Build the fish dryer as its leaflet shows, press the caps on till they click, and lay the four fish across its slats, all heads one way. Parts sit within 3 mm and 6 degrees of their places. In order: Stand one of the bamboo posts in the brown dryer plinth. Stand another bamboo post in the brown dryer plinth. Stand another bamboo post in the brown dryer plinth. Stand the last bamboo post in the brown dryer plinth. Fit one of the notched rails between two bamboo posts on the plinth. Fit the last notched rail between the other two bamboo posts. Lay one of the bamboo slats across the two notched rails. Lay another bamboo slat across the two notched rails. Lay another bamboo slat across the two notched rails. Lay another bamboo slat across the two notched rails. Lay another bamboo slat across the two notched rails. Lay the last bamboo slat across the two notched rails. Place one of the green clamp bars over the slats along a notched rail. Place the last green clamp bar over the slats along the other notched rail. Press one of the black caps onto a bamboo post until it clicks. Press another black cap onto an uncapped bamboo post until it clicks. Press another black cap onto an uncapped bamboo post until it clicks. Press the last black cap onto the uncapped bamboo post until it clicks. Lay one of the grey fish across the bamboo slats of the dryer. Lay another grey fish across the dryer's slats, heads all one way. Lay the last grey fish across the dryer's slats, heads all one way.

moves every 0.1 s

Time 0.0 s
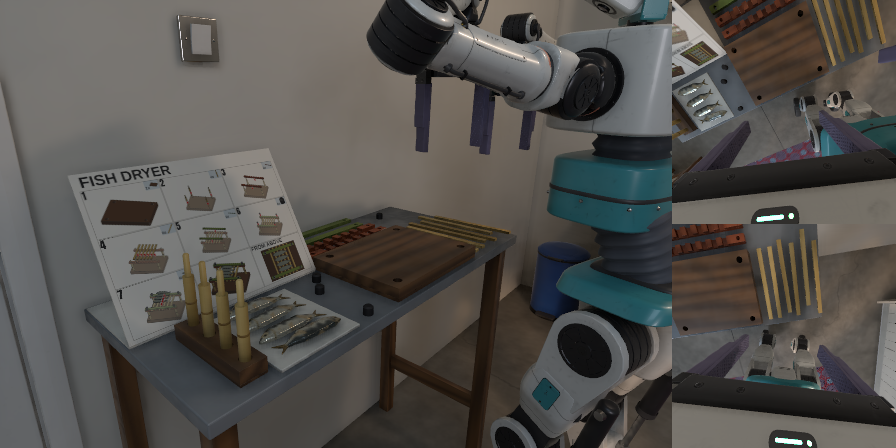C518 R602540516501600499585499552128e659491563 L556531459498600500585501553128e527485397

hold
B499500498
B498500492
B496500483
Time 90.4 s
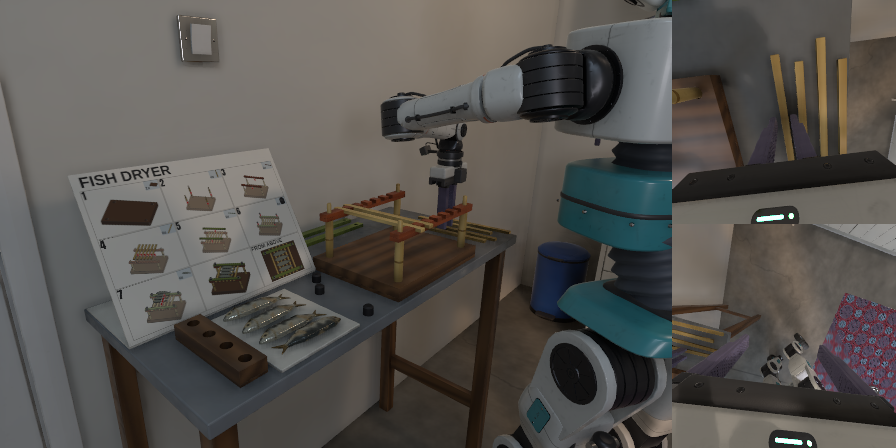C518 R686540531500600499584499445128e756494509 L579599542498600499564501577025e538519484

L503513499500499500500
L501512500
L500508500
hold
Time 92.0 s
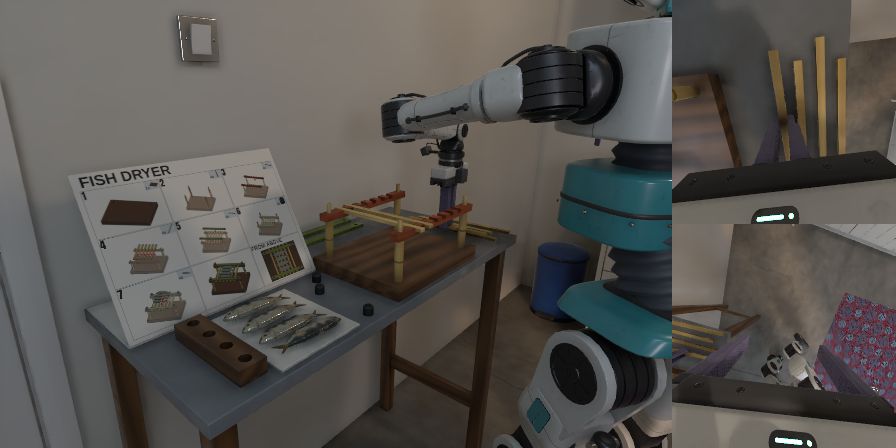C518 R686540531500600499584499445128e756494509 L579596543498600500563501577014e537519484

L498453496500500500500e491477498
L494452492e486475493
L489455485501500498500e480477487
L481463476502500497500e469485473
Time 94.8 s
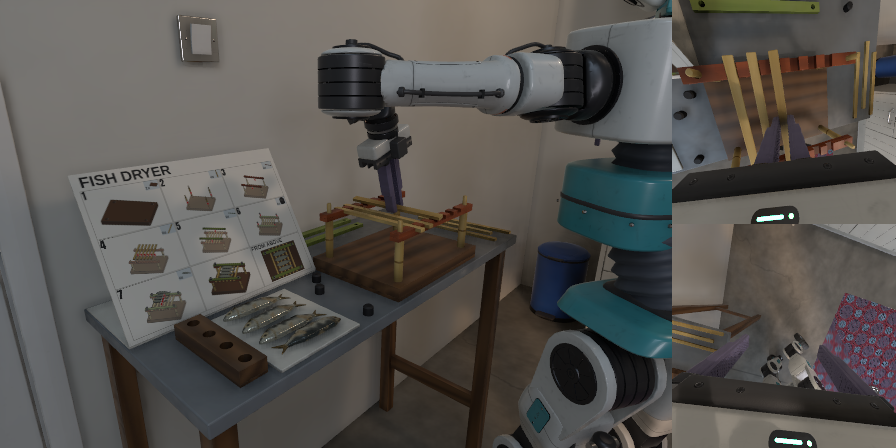C518 R686540531500600499584499446128e756494509 L536569486518596522562472573014e509501400

L499503499
L499502498499500501500
L500504498493500505500
L501506499487500510500
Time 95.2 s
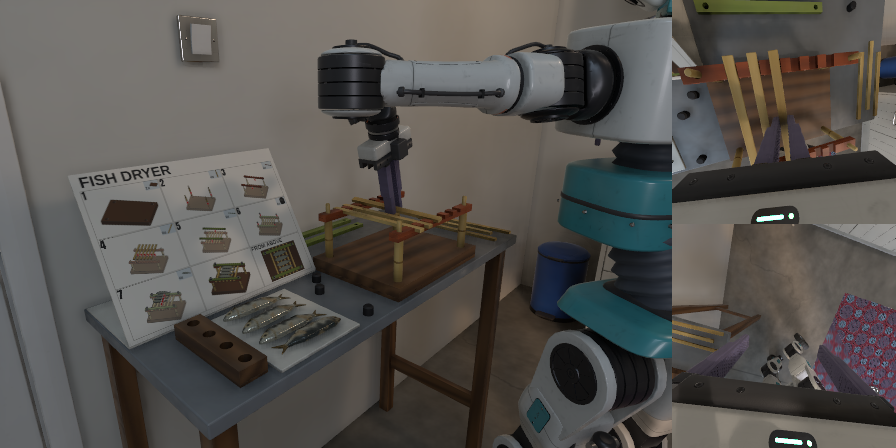C518 R686539531500600499584500446128e756494509 L535570485514597519564477574014e508501403

L501507501485500512500
L501507502486499512500
L500504502492499508500
L500502501498500504500
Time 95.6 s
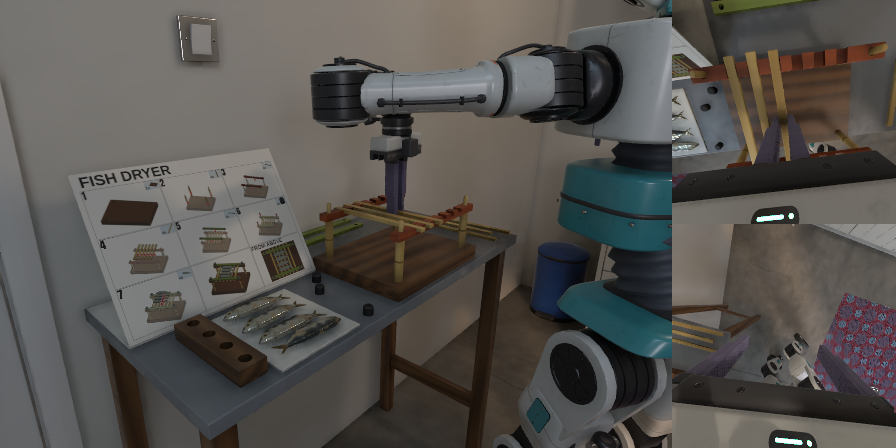C518 R686540531500600499584499445128e756494509 L536571486499600500565501576014e506505420

L499502500
hold
hold
hold
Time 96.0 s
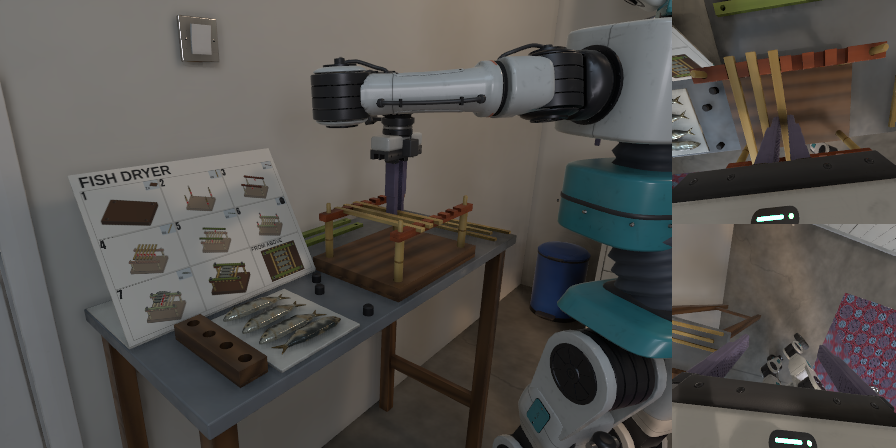C518 R686540531500600499584499446128e756494509 L536571486499600500565501576014e506506420

L499502501500500500514
L499501501500500500511
hold
hold
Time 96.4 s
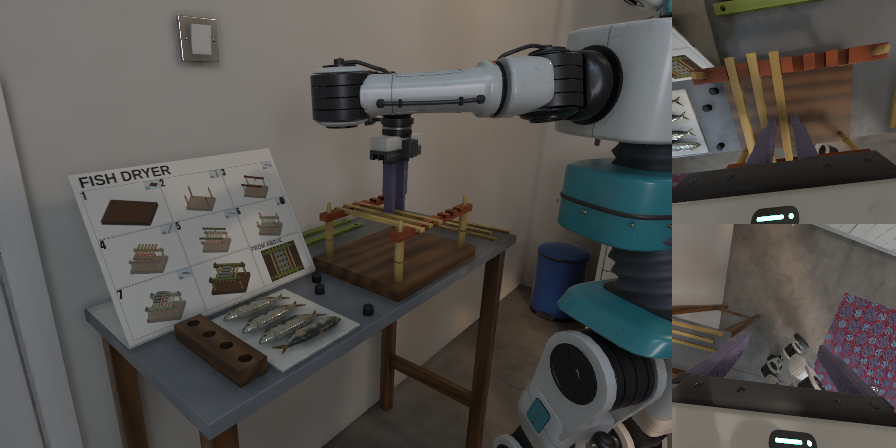C518 R686540531500600499584499445128e756494509 L535572486499600500565501576025e506506420

L500500500
hold
hold
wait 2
L502488501e499494503
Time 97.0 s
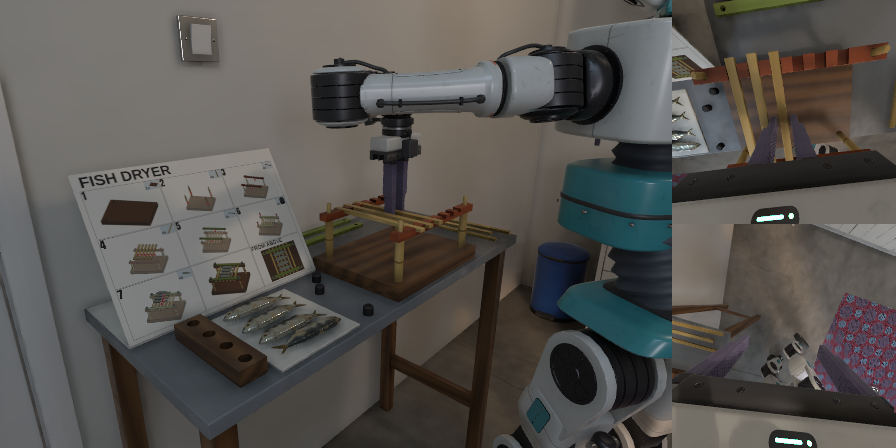C518 R686540531500600499584499445128e756494509 L535572486498600500565501576025e506506420

L506479505
L517489517
L527506529
L531516536
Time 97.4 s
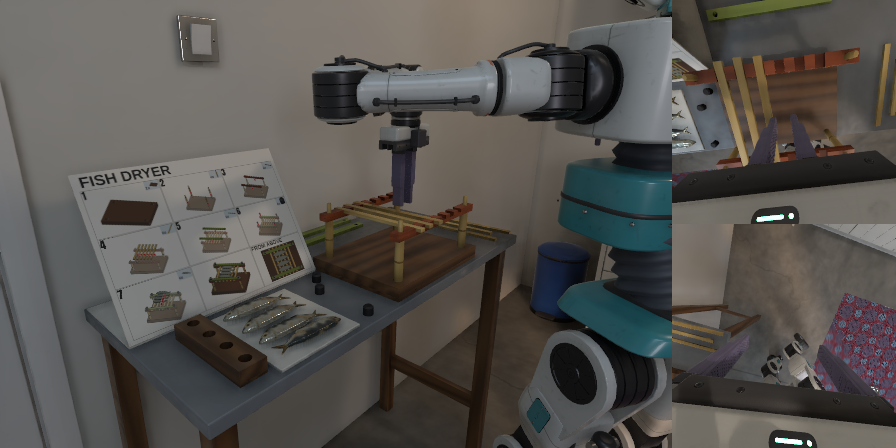C518 R686540531500600499584499445128e756494509 L542568493498600500565501576025e506505431

L531519538
L532520537
L532520535
L532521535501501500500
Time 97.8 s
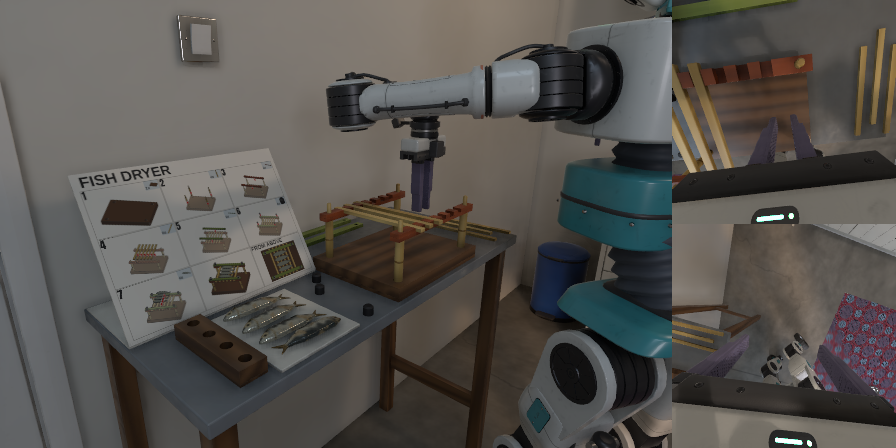C518 R686540531500600499584499445128e756494509 L556576510498600499565502576025e512511453

L532521536e522509540
L532520536
L531520535
L531521534
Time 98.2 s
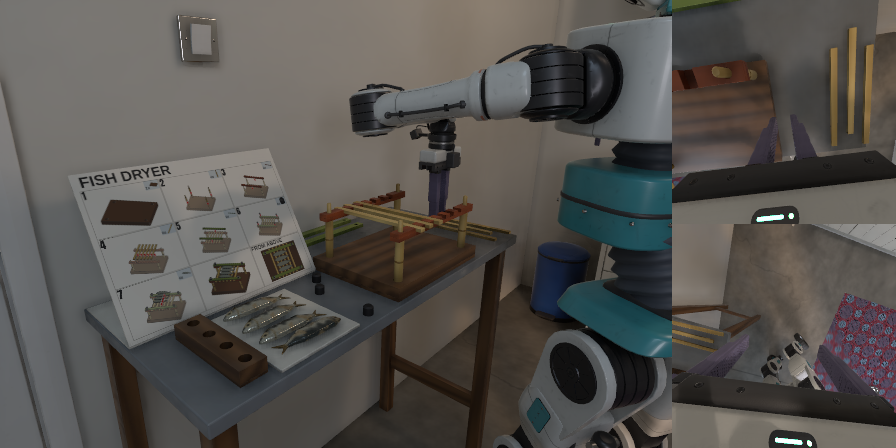C518 R686540531500600499584499445128e756494509 L570585526498600499566502576025e523515471

L530521535
L530521536
L529521534
L524518527501501500500
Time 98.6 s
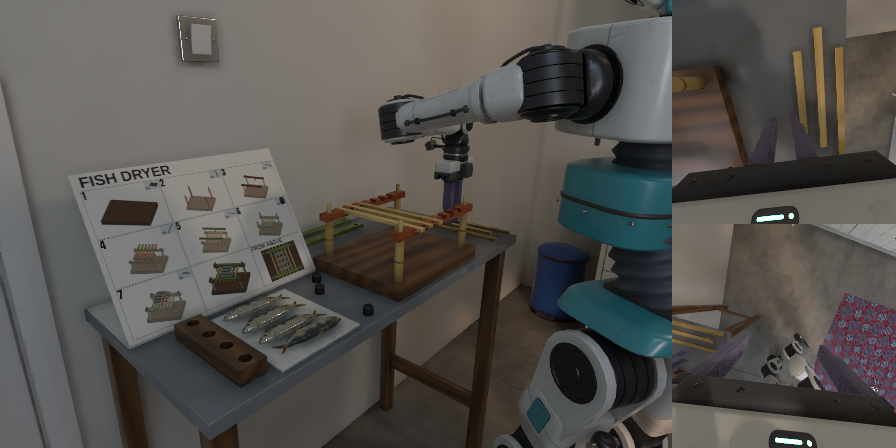C518 R686540531500600499584499445128e756494509 L583595541498600499566502576025e539521484

L516514519
L507508510
L502503503
hold
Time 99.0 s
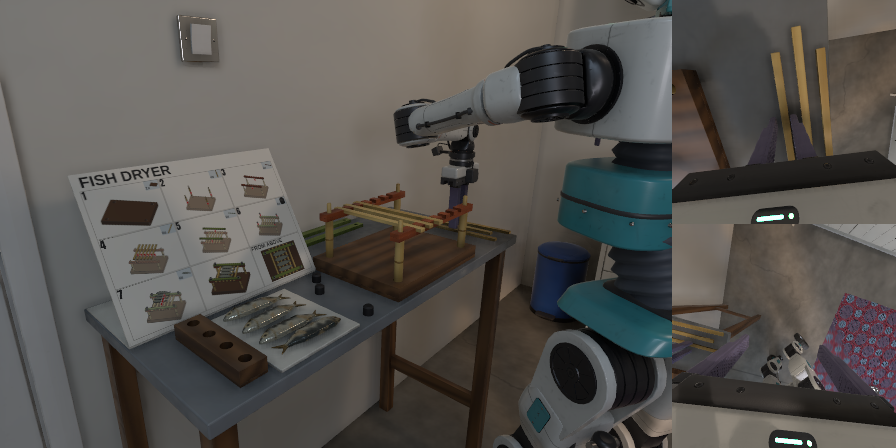C518 R686540531500600499584499446128e756494509 L588599546498600499566502575025e545523488

hold
L500506502
L501512503e504502502
L501509502500500501475
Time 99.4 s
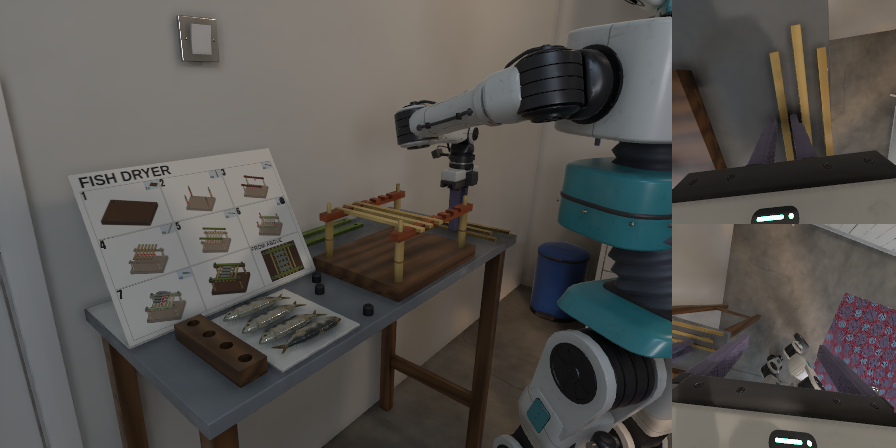C518 R686540531500600499584499445128e756494509 L588602546498600499566502575025e546523488

hold
hold
hold
hold
hold
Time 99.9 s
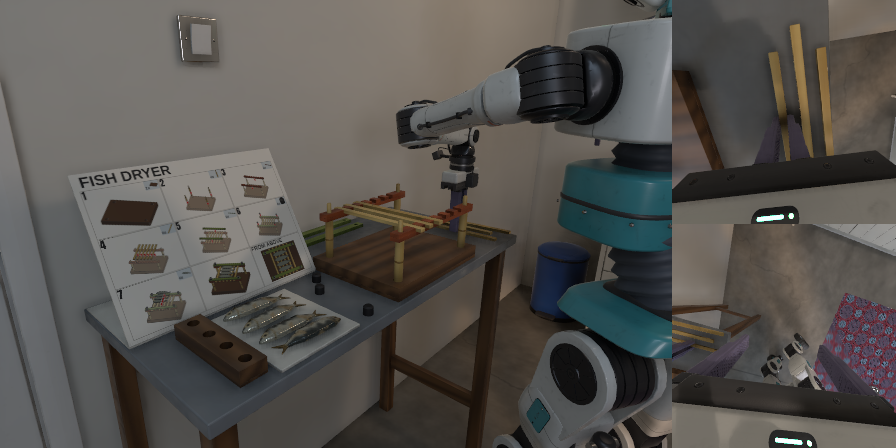C518 R686540531500600499584499445128e756494509 L588602547497600500566502575014e546523489

hold
hold
L497488496501500499500
L492475491
L485466484502500498500
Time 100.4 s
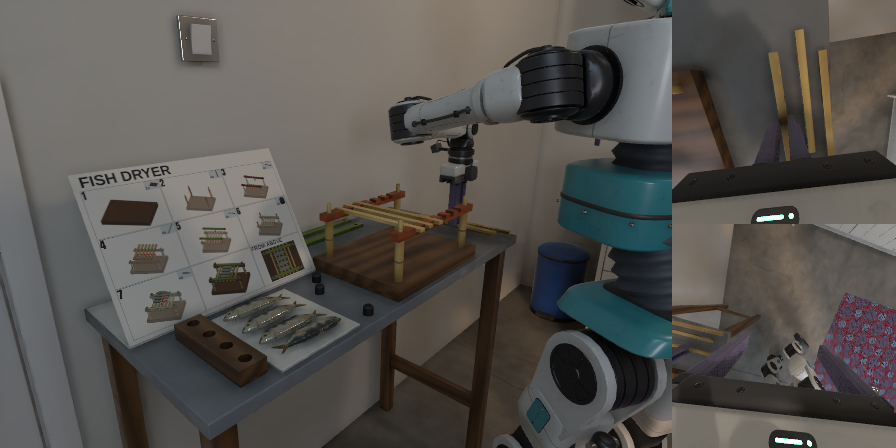C518 R686540531500600499584499446128e756494509 L585595544499600502566500575014e542521487

L480464477502500497500
L476463472502500496500
L474462470502499497500e462481468
L473461469503499497500
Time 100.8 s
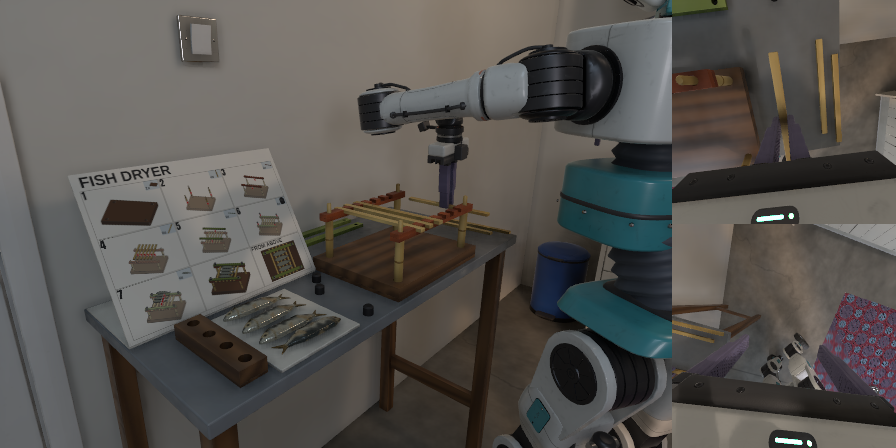C518 R686540531500600498584499445128e756494509 L575578532503600507565492575014e526514474

L473462468502500497500
L472463468502500497500
L471464468502500496500
L471467467502500496500
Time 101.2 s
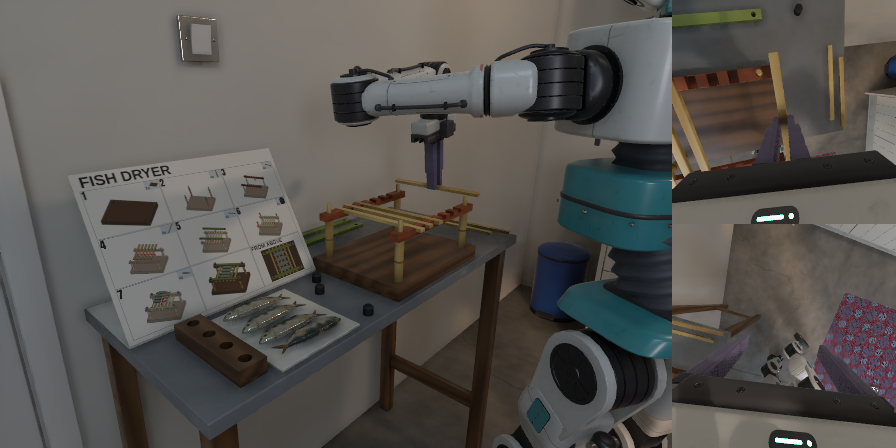C518 R686540531500600498584499445128e756494509 L563562518508599512565485575014e513508456

L470471467503500496500
L469474468503500496500
L468477467503500496500
L468481466504500496500
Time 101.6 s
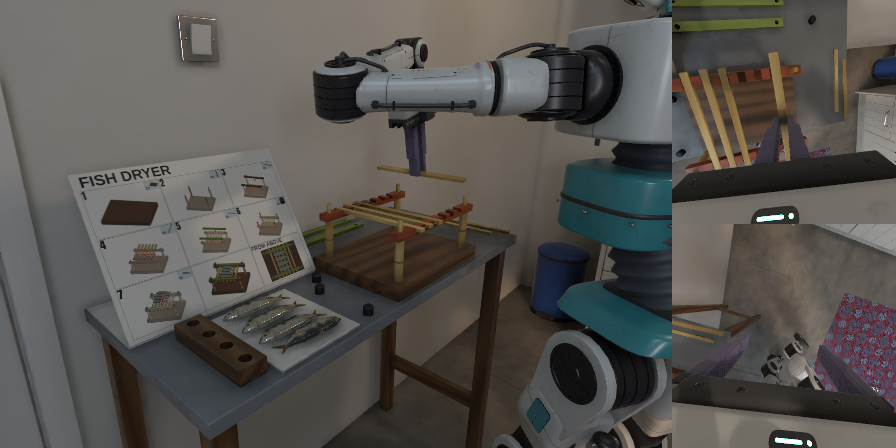C518 R686540531500600498584499445128e756494509 L549552503514597519563477574014e506504432

L470488466504500496500
L478512473502500497500
L487535483
L495539493
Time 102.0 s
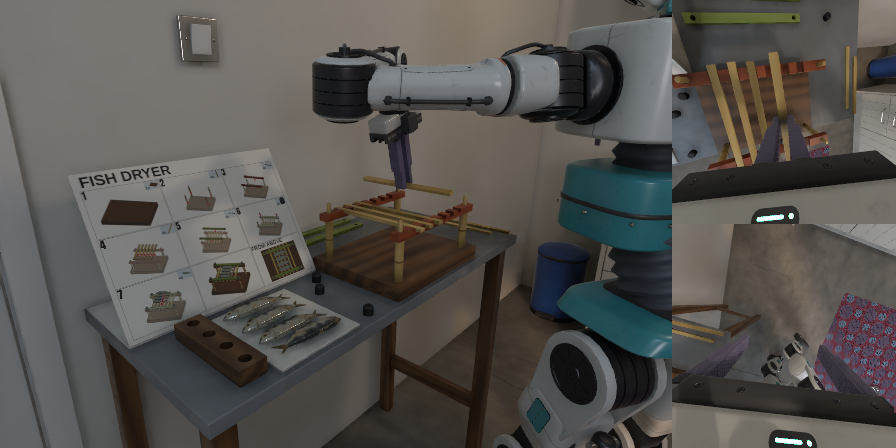C518 R686540531500600499584499445128e756494509 L541560493517596521563472573014e507502410

L499531499
L501518501
L501507501
L500503501
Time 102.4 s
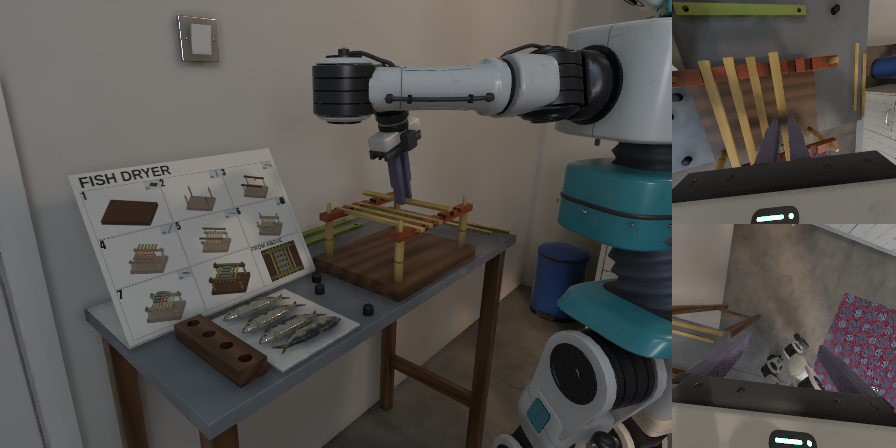C518 R686540531500600499584499445128e756494509 L541566493517596521563473573014e507503409

L500502501
L500502500
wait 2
L500499500
hold
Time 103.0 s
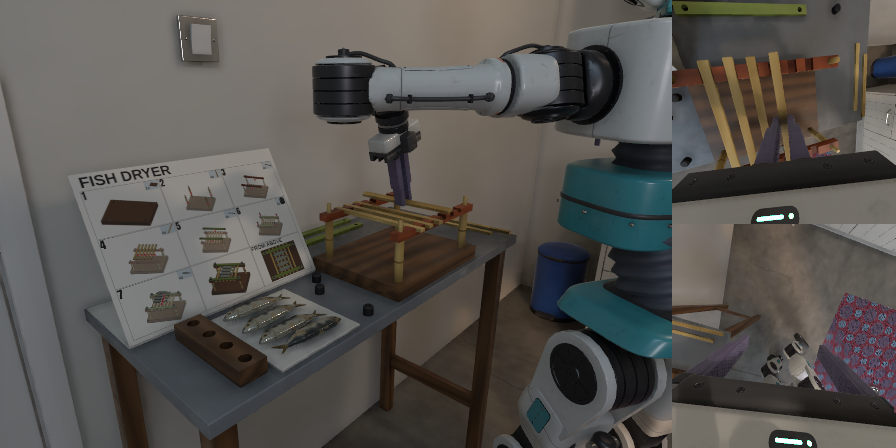C518 R686540531500600499584499446128e756494509 L541567493517596521563473573014e507503410

L500501500
L499504500501500500500
L499505499
L499504499
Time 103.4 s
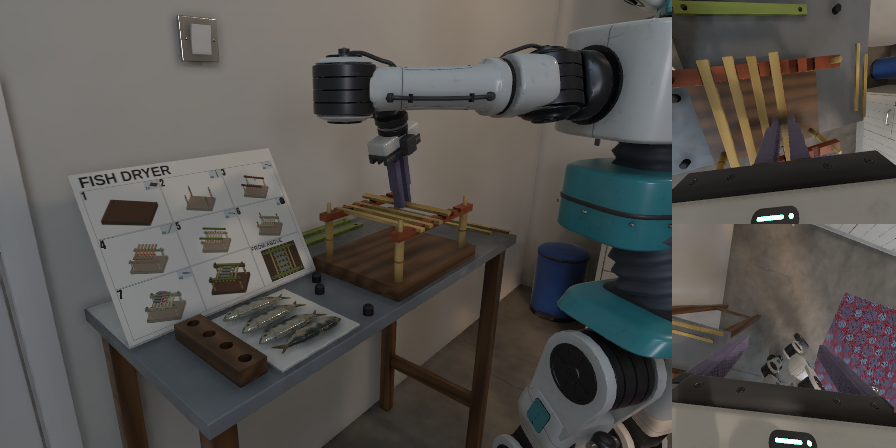C518 R686540531500600499584499446128e756494509 L541568493517596522563472573014e507503409

L499502499
L498502498499500501500
L499503498494500505500
L501504500488500510500
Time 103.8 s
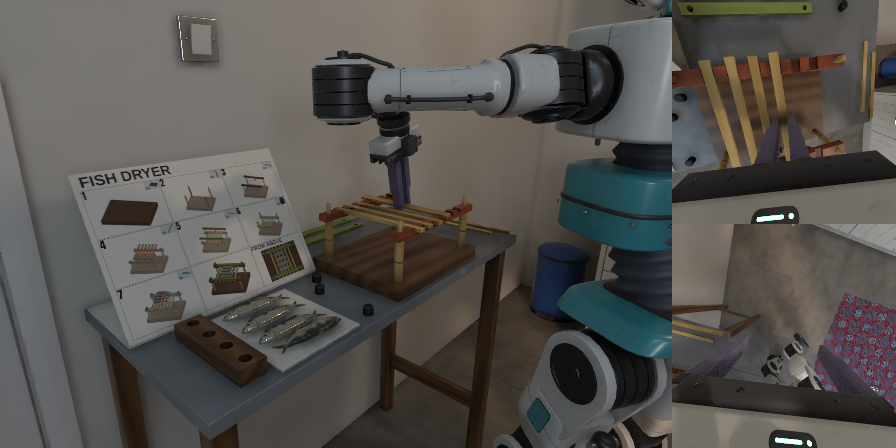C518 R686539531500600499584500445128e756494509 L541569492512598517564479574014e507504411

L502506502485500513500e497510552
L501506503486500512500e501508551
L500503503492500508500e501503530
L500501500497500503500
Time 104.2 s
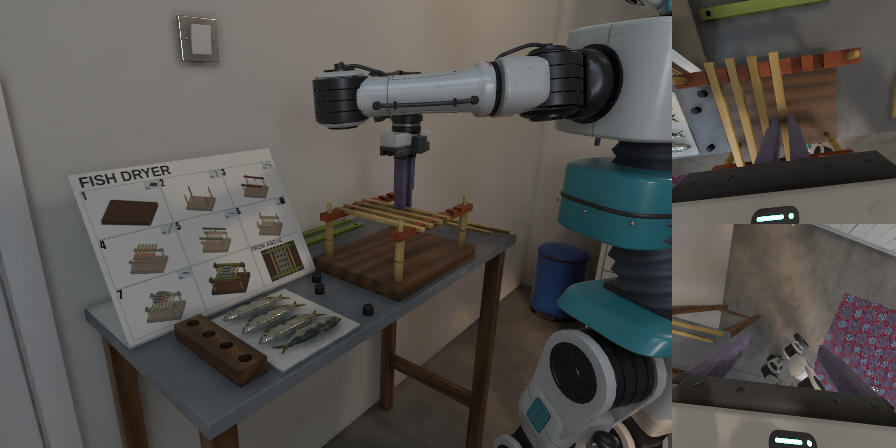C518 R686540531500600499584499446128e756494509 L541570493498600500566501576014e506507430

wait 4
L500501500
hold
L500501500
hold
hold
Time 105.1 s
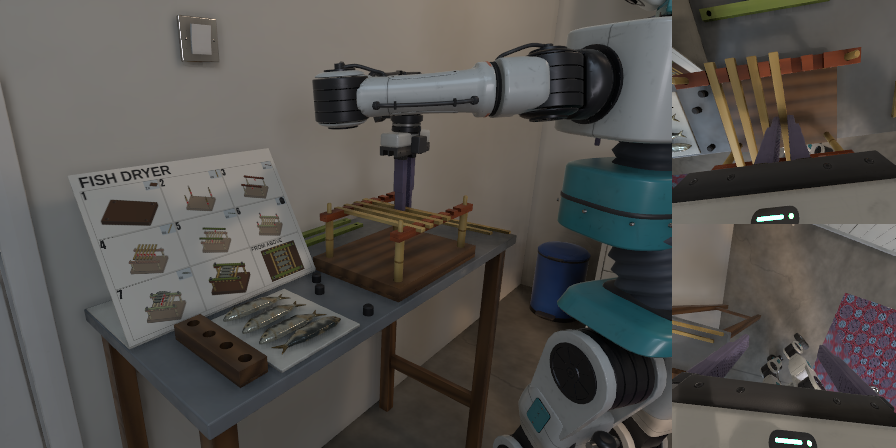C518 R686540531500600499584499445128e756494509 L541570493498600500566501576014e506507430

L500501500501500501514
L500501500501500501511
hold
L500501500500500500500
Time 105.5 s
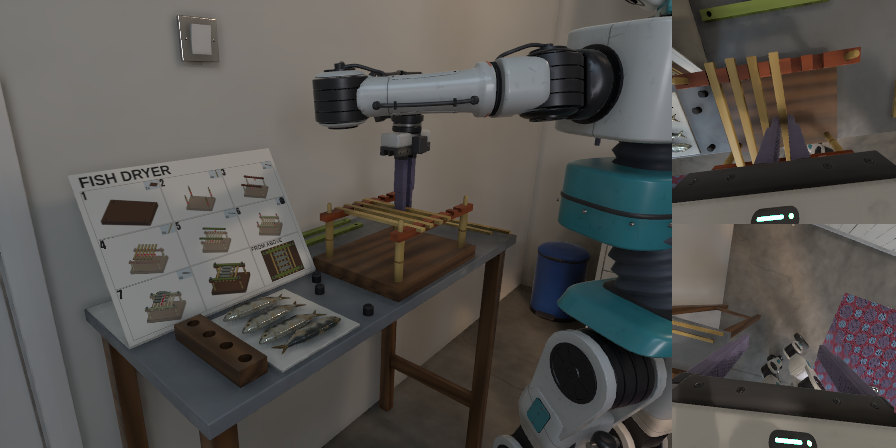C518 R686540531500600499584499445128e756494509 L541570493498600500566501575015e506507430

hold
hold
hold
hold
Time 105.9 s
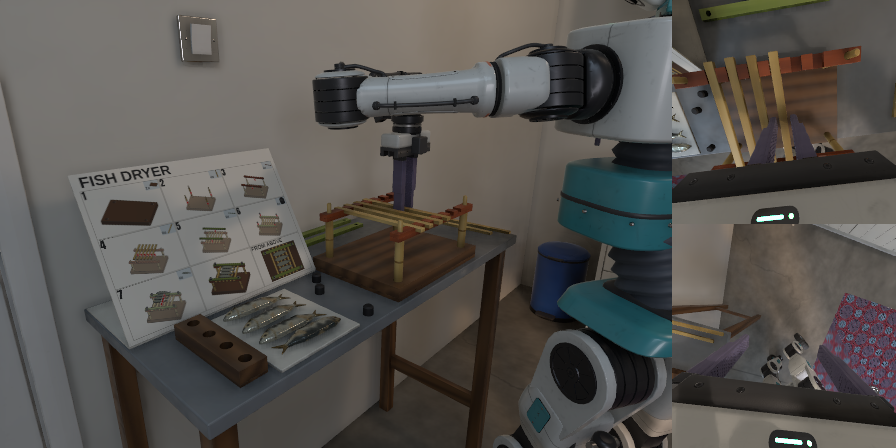C518 R686540531500600499584499445128e756494509 L541571493498600500566501575025e506507430

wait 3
L499499501
hold
L500500500
hold
L501498500
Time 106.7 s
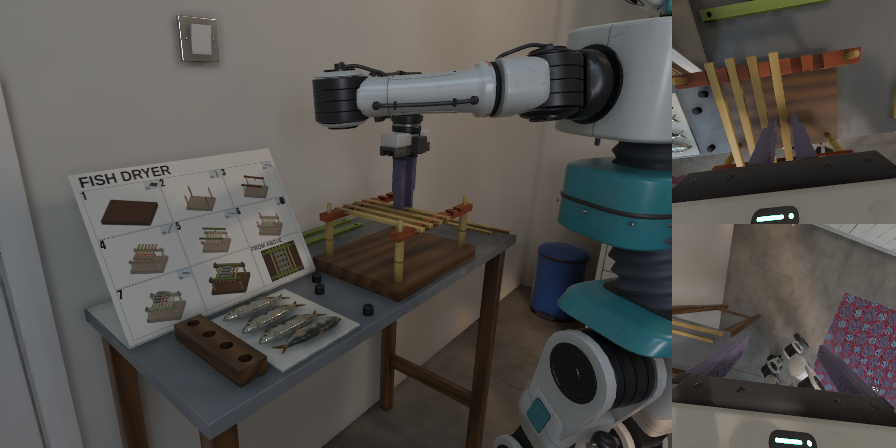C518 R686540531500600499584499446128e756494509 L541571493498600500566501575025e506507430

L501489503
L504482507
L514492520
L524507532
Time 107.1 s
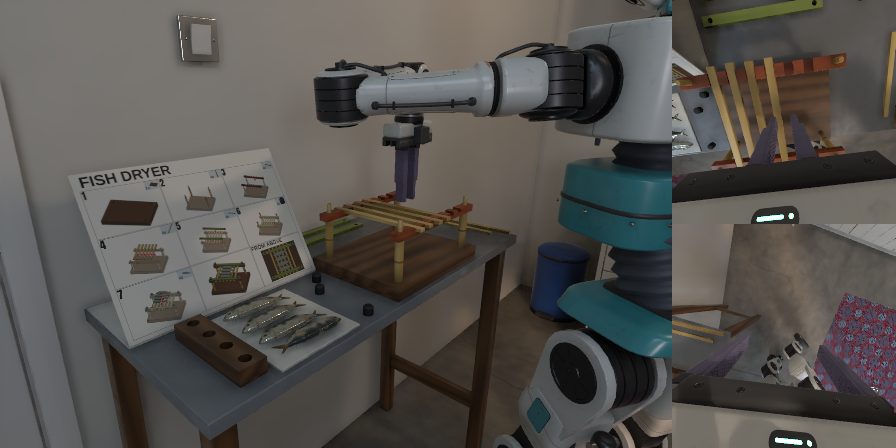C518 R686539531500600499584499445128e756494509 L544566497498600501566501575025e507507435

L528517537
L529519538
L530519538
L531519539e522509542
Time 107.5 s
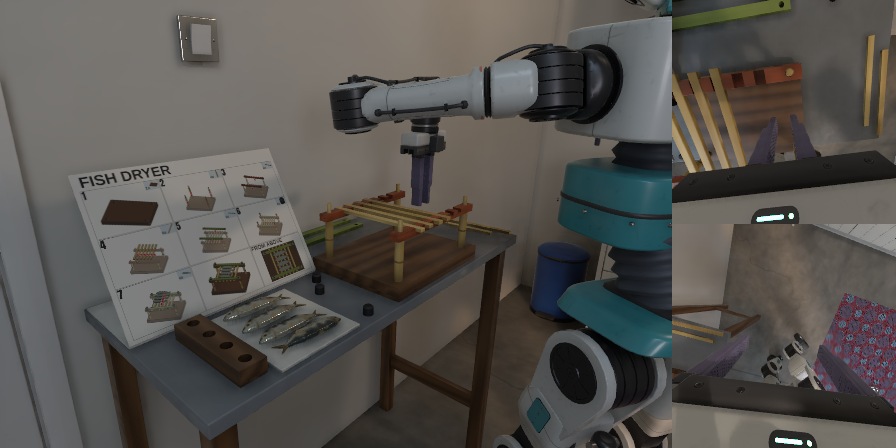C518 R686540531500600499584499445128e756494509 L555573512498600500566502575025e513512456

L530520540e524508539
L528520540e527509537
L528520539e530510535
L529520539e533508534
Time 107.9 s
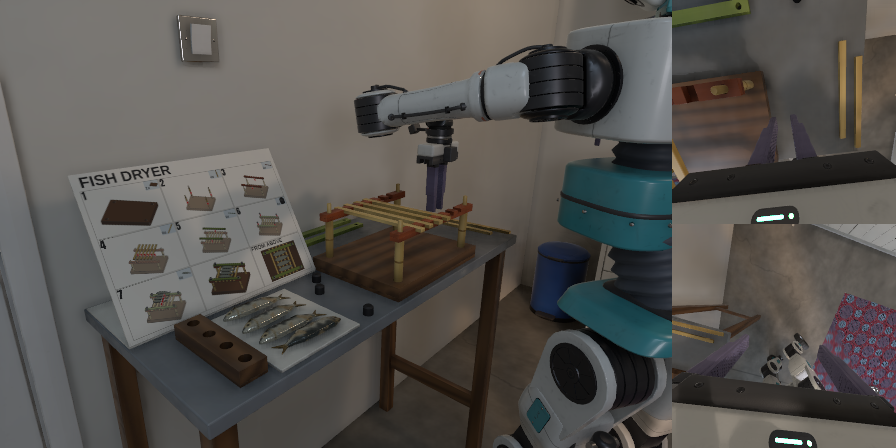C518 R686540531500600499584499446128e756494509 L569583531498600499566502575025e526516474

L529520539
L528520539
L527521540501499500500
L526520540
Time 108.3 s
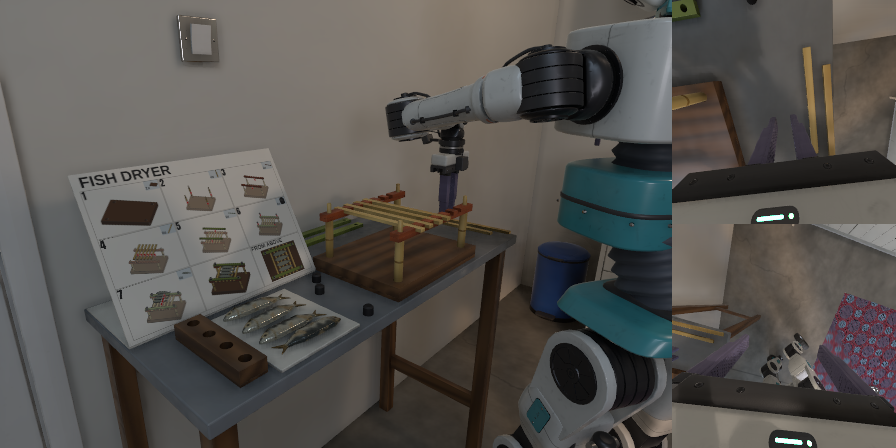C518 R686540531500600499584499446128e756494509 L581592549498600499565502576025e544520488

L521517533
L515514524
L507508513
hold
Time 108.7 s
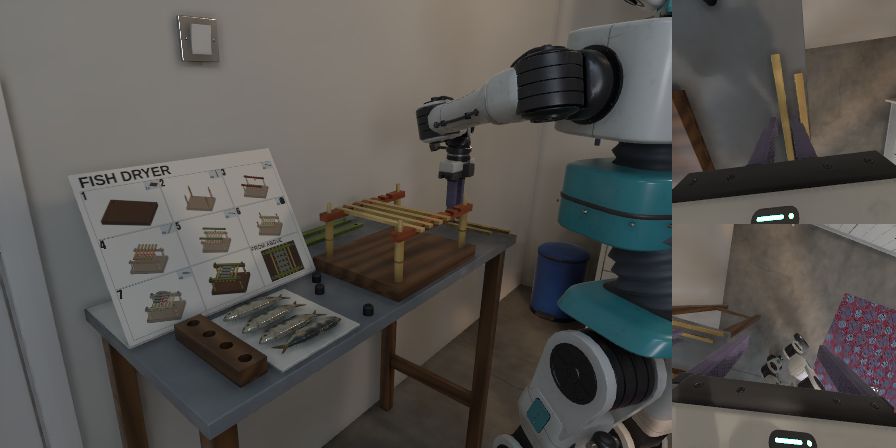C518 R686540531500600499584499446128e756494509 L589598559498600499565502576025e559522495

hold
hold
hold
L501509500
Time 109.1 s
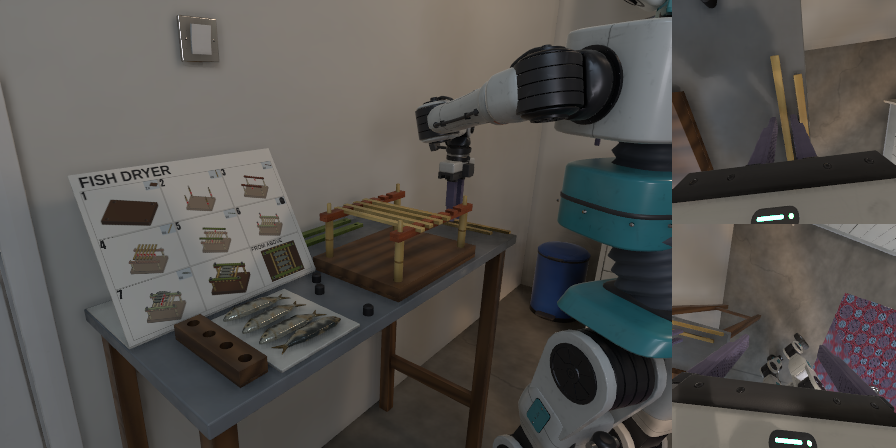C518 R686540531500600499584499446128e756494509 L588597559498600500565502576025e558522494

L503516499500500499475
L502512498
L500504500
hold
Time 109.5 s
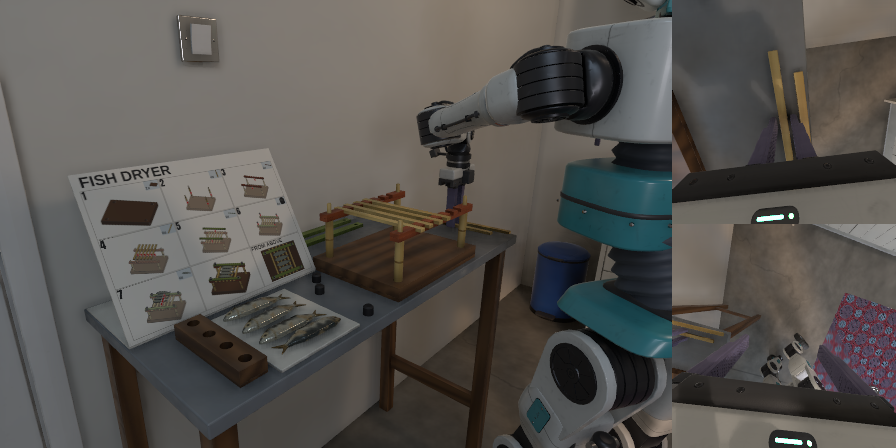C518 R686540531500600499584499445128e756494509 L589602559499600500565501576025e559524494

L500500500
hold
hold
hold
L496487496
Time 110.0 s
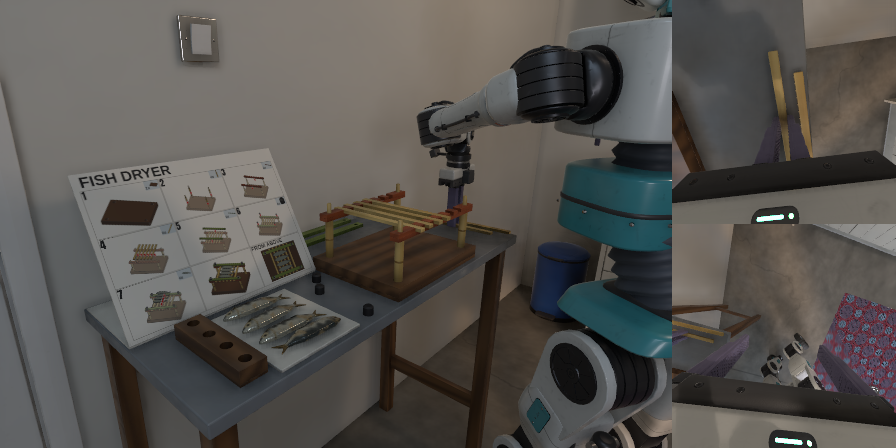C518 R686540531500600499584499445128e756494509 L589602559499600500565501576014e559524494

L492473490501500499500
L485466479502500498500e457485485
L479466468503500497500
L477467464503501496500
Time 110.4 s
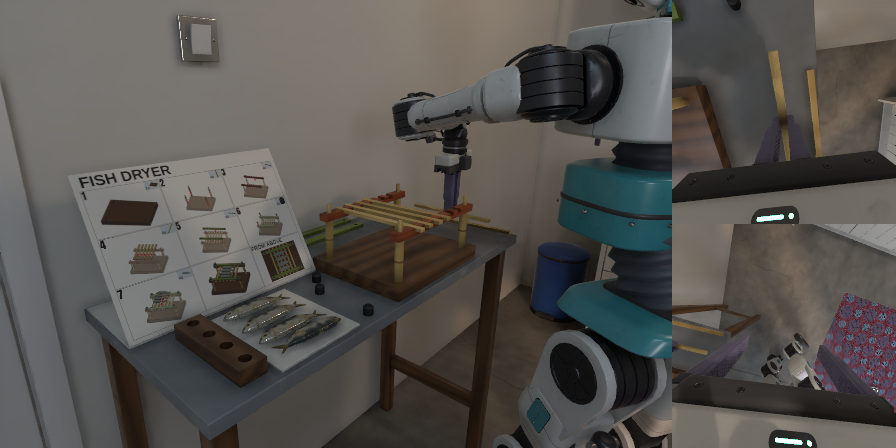C518 R686540531500600498584499445128e756494509 L583589550501600505565496576014e541519487

L478468465502501496500
L478468466502500496500
L477468466502500497500
L476468464502500497500
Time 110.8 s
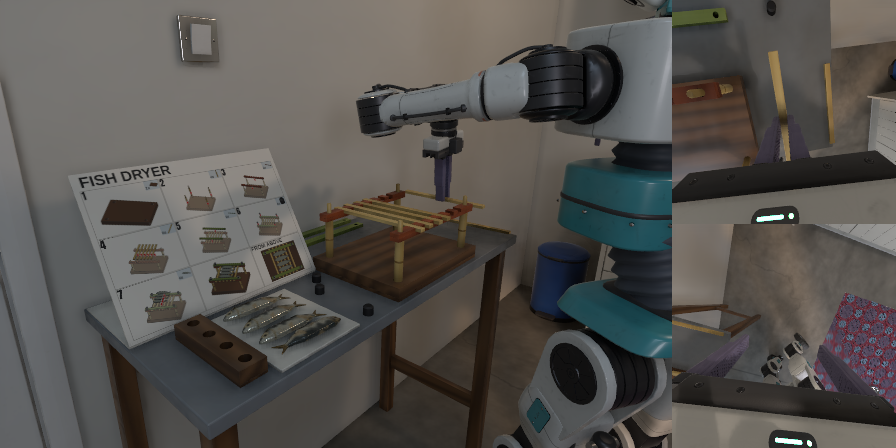C518 R686540531500600498584499445128e756494509 L573575535506599510565489575014e523515471

L476467463502500496500
L475469462503500496500
L474473462503500496500
L472479460503501496500
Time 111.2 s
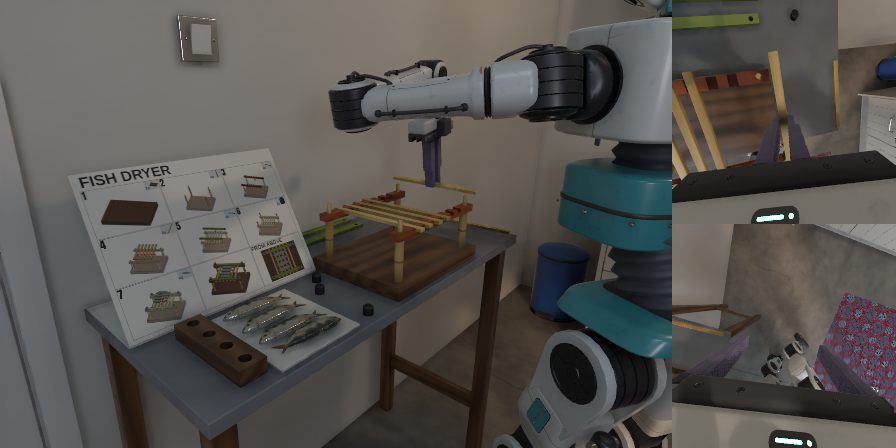C518 R686540531500600498584499445128e756494509 L562562519511598516564481574014e511510451

L471484459503501496500
L471493461503500495500
L473503466502500496500
L483516478501500497500
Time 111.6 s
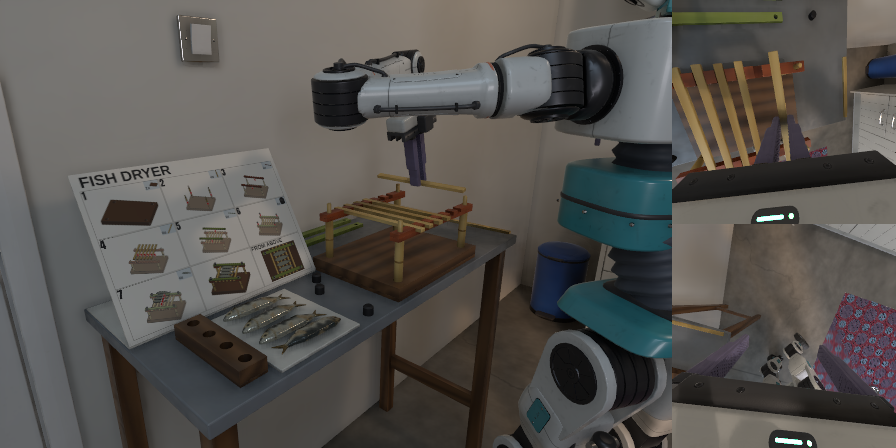C518 R686540531500600498584499445128e756494509 L550559502517596521563473573014e506506423

L493524490
L498519497
L498509499500500501500
L499504499
